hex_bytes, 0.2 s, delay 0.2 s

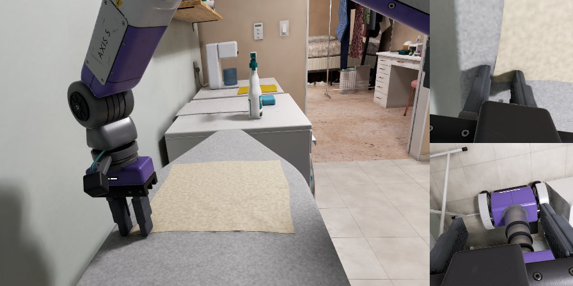R 439 113 513, 0 100 0, 100 0 -10, 94. L -166 293 404, 3 100 -1, 98 -3 -18, 28. Camera 1185, -3 35 94, 100 10 0

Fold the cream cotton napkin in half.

80080080080080080000080682B8087E17FD7FDEEC
